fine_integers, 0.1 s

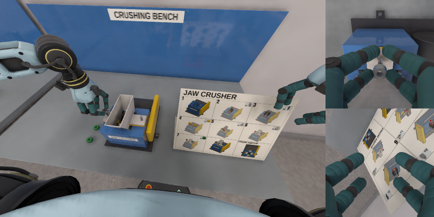R 331 -332 314, 0 -1 -100, 87 49 0, 36, tips 19 -26 131, 19 26 131, -19 26 131, -19 -26 131. L 364 280 203, 0 0 -100, 100 -4 0, 1, tips 19 10 129, 19 -7 128, -19 -16 131, -19 16 130. Camera 126 6 550, 60 5 -80, 9 -100 0
33122,-33195,31426,15774,27123,-105,3648,1851,-2625,13084,1857,2643,13105,-1857,2615,13114,-1857,-2639,13105,36411,28035,20252,22671,21746,19,144,1855,1024,12907,1857,-740,12768,-1857,-1555,13068,-1857,1567,13019

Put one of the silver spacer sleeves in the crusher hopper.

33125,-33202,31423,15770,27120,-111,3682,1851,-2623,13157,1857,2629,13106,-1857,2642,13120,-1857,-2584,13124,36566,28022,19955,22671,21746,16,138,1855,1021,12909,1857,-734,12772,-1857,-711,12793,-1857,730,12766
